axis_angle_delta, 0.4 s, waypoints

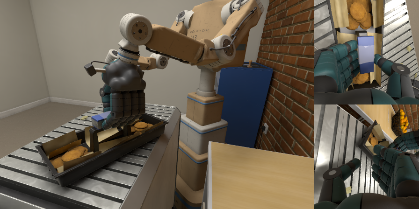R 604 103 94, 3 81 -59, 44 52 73, 33, tips 0 -31 180, 43 28 183, 14 28 183, -14 28 183, -43 28 183. L 716 309 111, 24 -20 -95, 28 -92 27, 37, tips 0 29 179, 43 -33 183, 14 -33 183, -14 -34 183, -43 -33 183. Camera 831 811 326, -45 -82 -34, -88 48 2

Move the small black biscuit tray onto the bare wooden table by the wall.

right position: 0.0 0.0 0.0; gripper: 3.3; thumb: 0.0 -0.1 0.0; index: 0.0 0.0 0.0; middle: 0.0 0.0 0.0; ring: 0.0 0.0 0.0; little: 0.0 0.0 0.0
left position: -0.3 -0.3 -0.3; rotation: -0.07 0.01 1.00 10.7; gripper: 2.2; thumb: 0.0 -2.3 -0.8; index: 0.0 1.2 -0.3; middle: 0.0 1.2 -0.3; ring: 0.0 1.2 -0.3; little: 0.0 1.1 -0.3
